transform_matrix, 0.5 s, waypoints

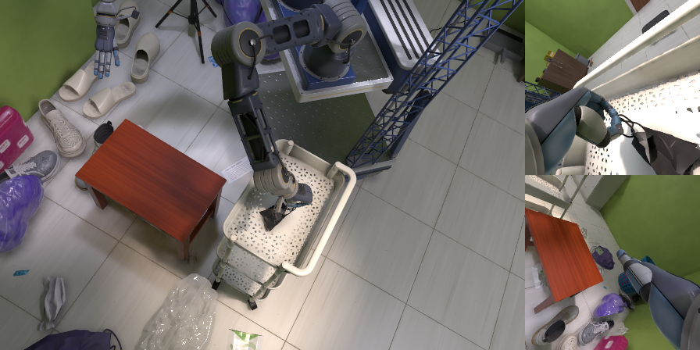R 830 -98 633, 2 10 -99, 36 93 10, 27, tips 47 87 62, 22 122 80, 4 131 84, -14 119 85. L 397 535 680, 0 0 -100, 99 -15 0, 0, tips 14 -33 91, 16 -43 92, 6 -37 54, -8 -36 48. Camera 794 878 1842, -25 -35 -90, -95 28 16
right matrix: -0.935 0.355 0.023 0.830 0.356 0.929 0.103 -0.098 0.015 0.104 -0.994 0.633; gripper: 0.027; thumb: 0.047 0.087 0.062; index: 0.022 0.122 0.080; middle: 0.004 0.131 0.084; ring: -0.014 0.119 0.085
left matrix: 0.153 0.988 0.004 0.397 0.988 -0.153 -0.001 0.535 -0.001 0.004 -1.000 0.680; gripper: 0.000; thumb: 0.014 -0.033 0.091; index: 0.016 -0.043 0.092; middle: 0.006 -0.037 0.054; ring: -0.008 -0.036 0.048

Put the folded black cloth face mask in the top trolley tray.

right matrix: -0.934 0.356 0.023 0.830 0.357 0.929 0.103 -0.098 0.015 0.104 -0.994 0.633; gripper: 0.026; index: 0.022 0.122 0.079; middle: 0.004 0.130 0.085; ring: -0.014 0.121 0.082
left matrix: 0.074 0.997 0.001 0.378 0.997 -0.074 -0.001 0.531 -0.001 0.001 -1.000 0.655; thumb: 0.015 -0.038 0.088; index: 0.017 -0.039 0.089; middle: 0.005 -0.037 0.054; ring: -0.008 -0.035 0.049
